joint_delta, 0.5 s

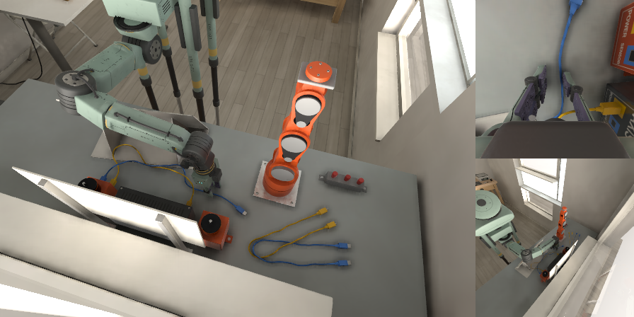R joints 3 106 -100 96 105 -73 5, 610 395 25, 1 10 -99, 100 -9 0, 30. Torso joints 616. Base. Camera 952 566 860, -50 -12 -86, -28 96 3

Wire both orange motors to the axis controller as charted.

R471527524448520495559500 T499
